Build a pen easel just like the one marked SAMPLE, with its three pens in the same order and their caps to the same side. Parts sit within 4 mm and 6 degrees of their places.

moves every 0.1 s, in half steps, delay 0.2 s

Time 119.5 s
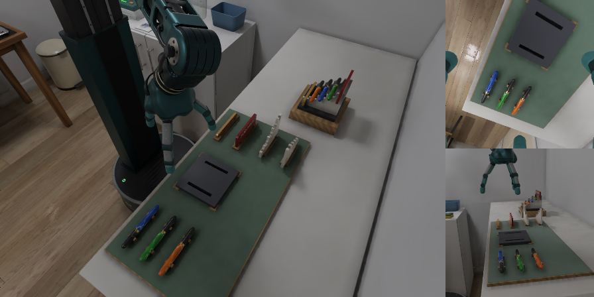C550 R472614350500600500583500444148t500416653i573542653m427542653e457536395

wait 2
R504504498499496498500
R509510496499490494500
R516518492498482492500
R522524490499474489500e500546513
R526530490499468487500e499556516
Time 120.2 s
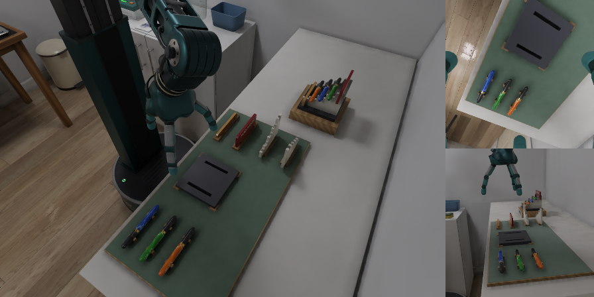C550 R473615349503600500585498448148t500416653i573542653m427542653e457536395

R527534492496462486500e501560517
R528536494496454486500e498562523
R525536497496448486500e495568527
R521536503494446487500
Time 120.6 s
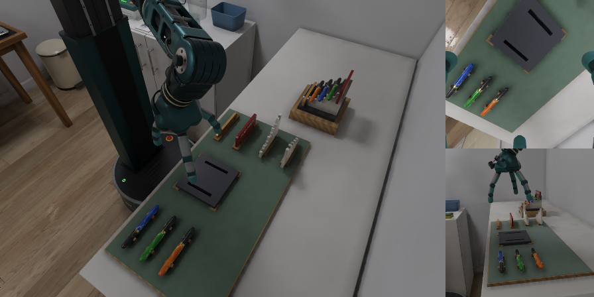C550 R479621347512599500595489471148t500416653i573542653m427542653e457547398

R515534508493442490500
R509534514493440494500
R501530517493440499500
R492526521493440503500
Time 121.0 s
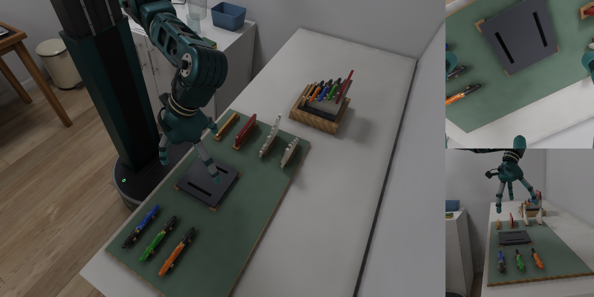C550 R483629348519598503597481511148t500416653i573542653m427542653e456563404

R485522525492442506500
R479516525491446509500
R474512525492450511500
R473506524492456511500
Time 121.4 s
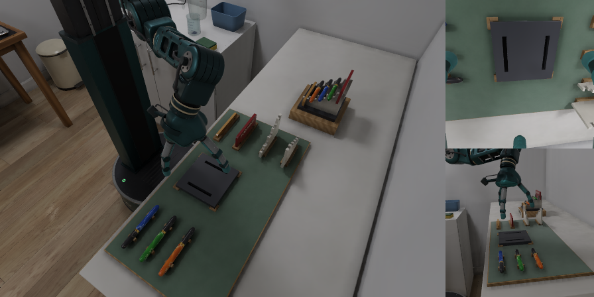C550 R481634353514599505584485552148t500416653i573542653m427542653e453577413

R474504521493462512500
R475502518494468511500
R478500515493474510500
R483498510494482507500
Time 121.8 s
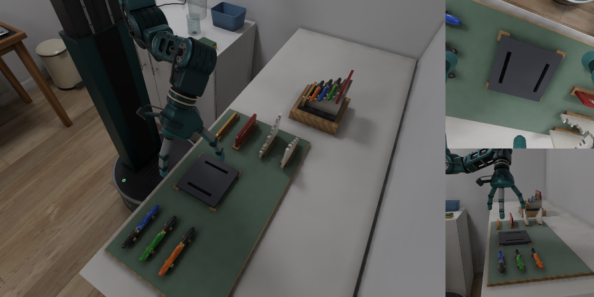C550 R475635357505600502565495576148t500416653i573542653m427542653e448588422

R490498507498490505500
hold
hold
R502502499500500500500
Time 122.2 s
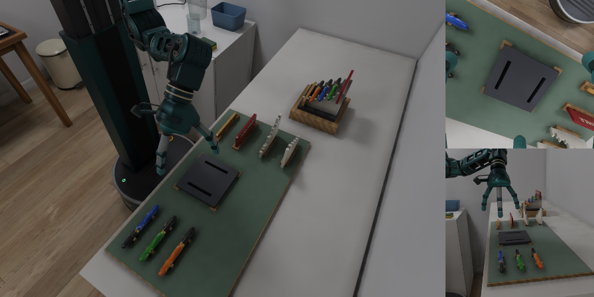C550 R472635359500600500556500583148t500416653i573542653m427542653e446592427

R500500500
hold
B506500508
R500500500 B517500525
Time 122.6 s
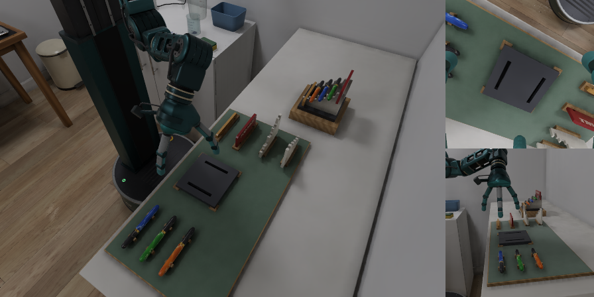C550 R472635359500600500556500583148t500416653i573542653m427542653e446592427

B529501544
R512506497 B536502556
R514506498 B538502557
B533502548
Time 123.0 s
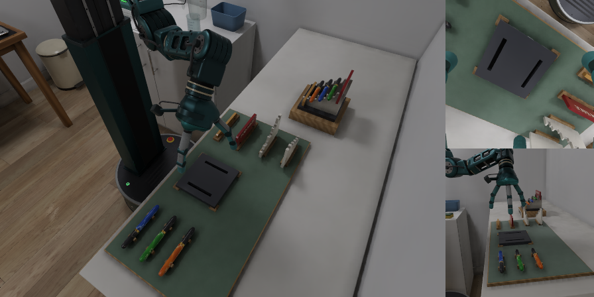C550 R487634362501600500549500587148t500416653i573542653m427542653e454592427

B522501533
R488494503
hold
R487494500
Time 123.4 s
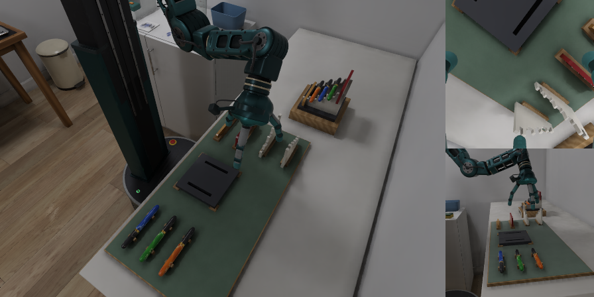C550 R515636367499600500538500593148t500416653i573542653m427542653e473592428

hold
hold
hold
hold
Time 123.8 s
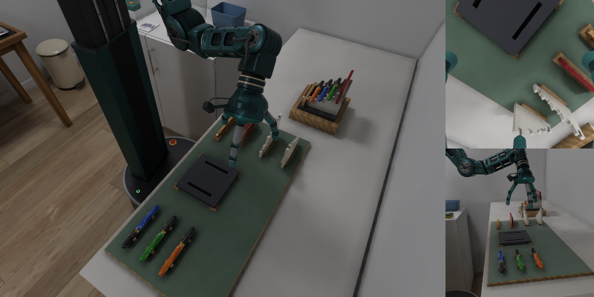C550 R512634367500600500538500592148t500416653i573542653m427542653e473592428

hold
hold
hold
R505500502500498500500t500501500i499500500m501500500
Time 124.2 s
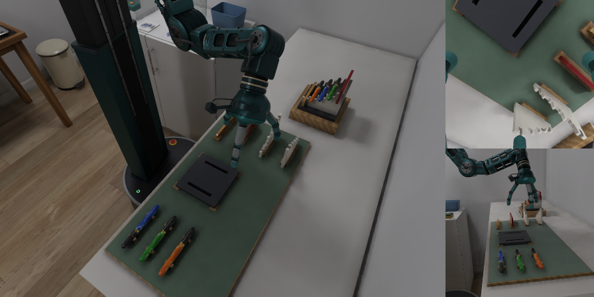C550 R512635367500600500538500593148t500416653i573542653m427542653e473592428

R510502507t500504501i495497502m505497502
R514500511500496500500t500502500i498499500m502499500
R513498514500494500500t500504501i494497502m506497502
R516498515500492500500t500514503i482490504m518490504
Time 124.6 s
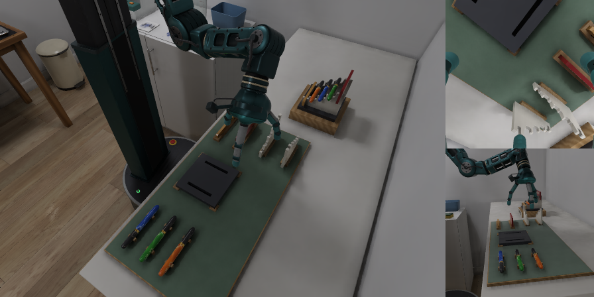C550 R513635368500600500537500593146t500418653i570541653m430541653e473592429

R517500517500492500500t500503499i499499499m502499499
R519502517500492500500t500500498i502501497m498501497
R519504517500492500500t500497499i504502498m496502498
R518504516500494500500t500512502i485492502m514492502
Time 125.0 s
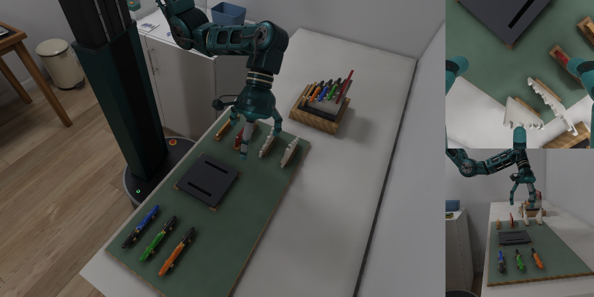C550 R517635371500600500532500595128t500426654i562536655m439535655e474592430

R516502515500494500500t500503499i498499499m502499499
R516500515500494500500t500502498i500500498m500500498
R516502515500492500500t500504500i498499500m502499500
R516504515500492500500t500517501i481489501m519489501
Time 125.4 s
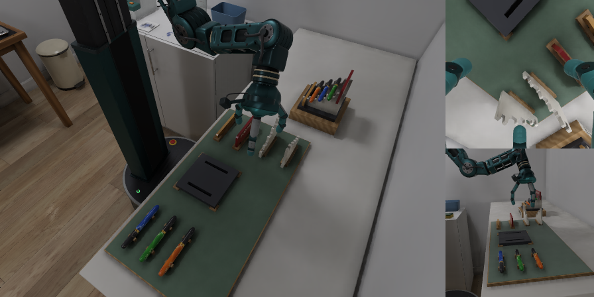C550 R520635374500600500527500596119t500430653i558533654m442533654e476593432

R515504517500494500500t500502500i498499499m502499499
R514504516502494499500t500499499i502501499m499501499
R515502513502494499500t500504499i498499499m503499499
R515502513500494500500t500499499i501501499m499501499
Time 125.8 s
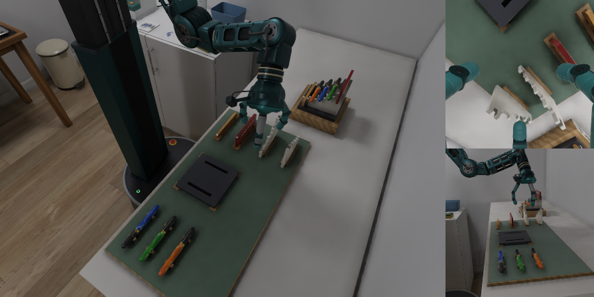C550 R524636378500600500522500597104t500437653i551529654m449529654e476593434

R515502513500494500500t500503500i499499499m500500499
R515504513500494500500m498501499
R514504511500494500500t500504500i498499500m502499500
R512504512t500503500i496498500m504498500
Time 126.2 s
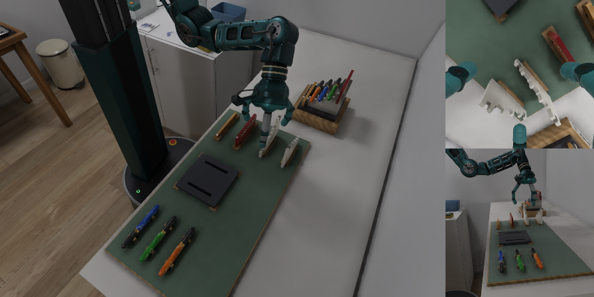C550 R527636380500600500518500598104t500439653i552530653m448530653e477593435

R510504513500496500500t500509500i488493500m513493500
R510504513500494500500t500503500i497498500m503498500
R512506512500494500500t500502500i498499500m502499500
R512504512500496500500
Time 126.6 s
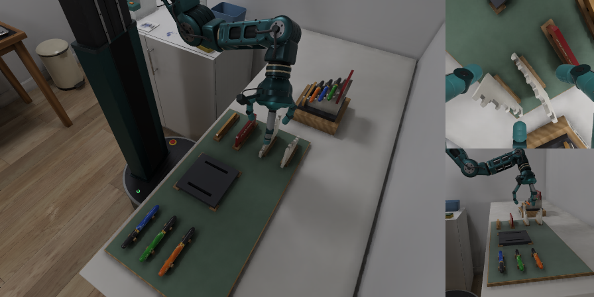C550 R529637383500600500514500599089t500446653i545526653m455526653e478593436

R510504511500496500500t500503500i498499500m502499500
R510504511500496500500t500504500
R510506511500496500500t500504500i496498500m504498500
R509504509500496500500t500505500
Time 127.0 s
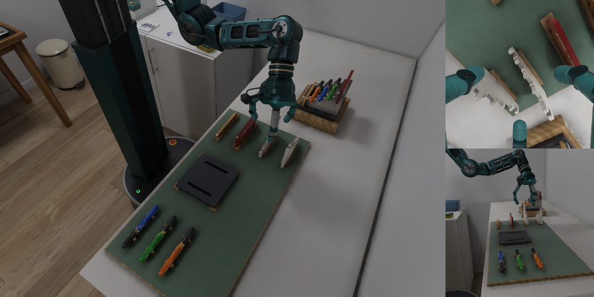C550 R532638385499600500511500599087t500447653i545526653m455526653e479593437

R507504510500496500500t500505499i493496499m507496499
R508506512500496500500t500515497i481489496m519489496
R507508510t500504500i497498500m503498500
R506508508500498500500t500501501i499499501m501499501
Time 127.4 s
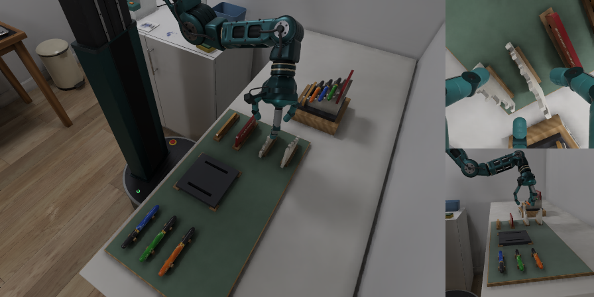C550 R533639387499600500508500600074t500454652i539522652m461522652e479593438

R506510508500496500500t500500502
R506514508t500502500i496498500m504498500
R506516508499496498500t500508498i489494497m511494497
R504518509t500504500i498499500m502499500
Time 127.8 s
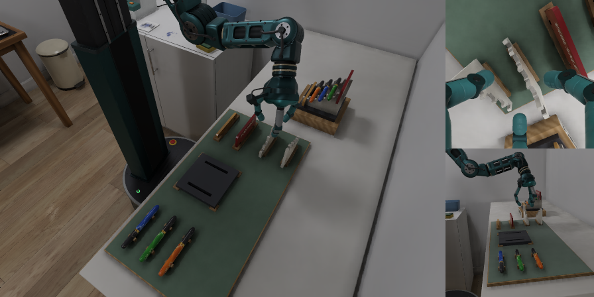C550 R535641389499600500506500600063t500459653i534520652m466520652e480593439

R504520509500498500500t500507499i494497499m506497499
R503520507500498500500t500500501i502501502m498501502
R503520507t500502500i498499500m502499500
R503520505500498500500t500508498i490494497m510494497
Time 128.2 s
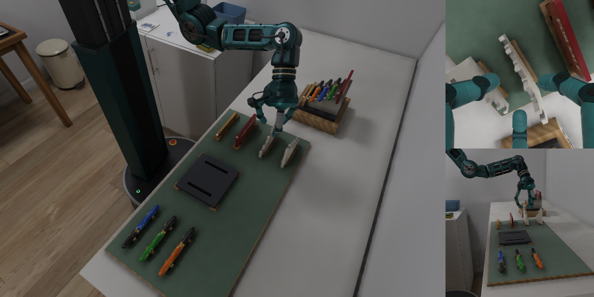C550 R536645391500600500504500600048t500466652i527516651m473516651e479594441

R504518503t500503500i499499500m501499500
R504514503t500503499i496498499m504498499
R501510502t500498501i505503502m495503502
Rt500499501
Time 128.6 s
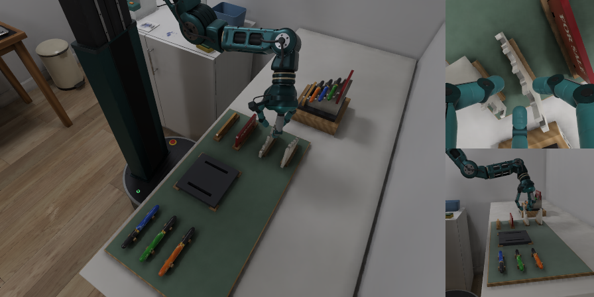C550 R536649392500600500503500600039t500470651i523513651m477513651e479594441

hold
hold
R501508502t500501500i498499500m502499500
R501516502502498499500t500505499i493496498m507496498
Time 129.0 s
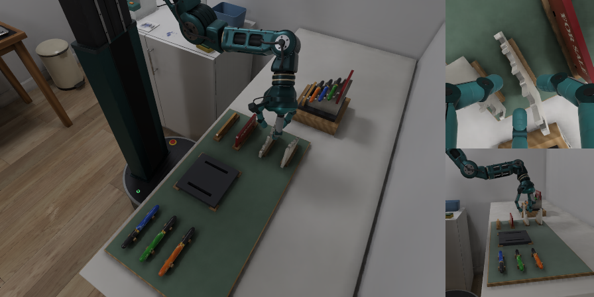C550 R536650392500600500503500600045t500469652i527515652m473515652e479594441

R501526502t500501500i498499500m502499500
R501532502t500506498i493496497m507496497
R501534502t500501501i501500501m499500501
R501532502t500502500i498499500m502499500
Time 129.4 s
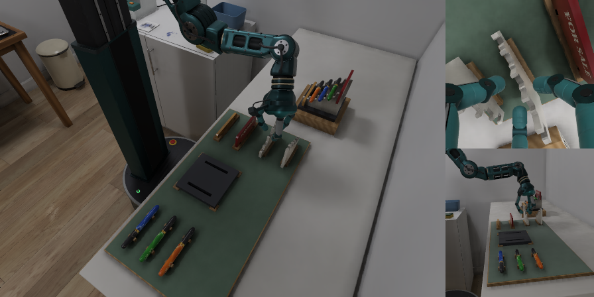C550 R537654392500600501502499600038t500472652i523513652m477513652e479594441

R500526500t500505499i493496498m507496498
R500516500t500500501i501501501m499501501
R501508497t500498501
hold
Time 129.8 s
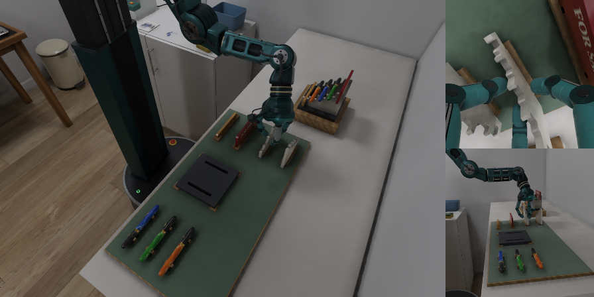C550 R537660393500600501502499600027t500476651i518511650m482511650e479594441

R500500500
hold
Rt500503500i498499500m502499500
Rt500505500i496497500m504498500
Rt500505500
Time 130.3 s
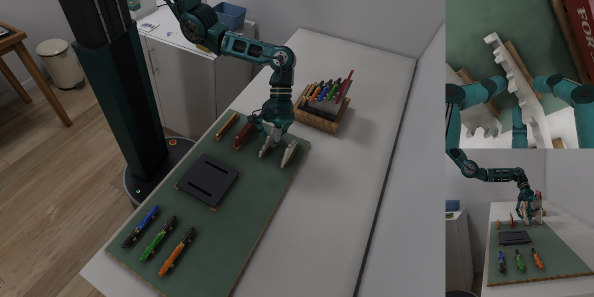C550 R537661393500600500502500600036t500473653i523513652m477513652e480594441

Rt500505500i496497500m504498500
Rt500505500i496497500m504498500
Rt500505500i496497500m504498500
Rt500505500i495497500m504497500
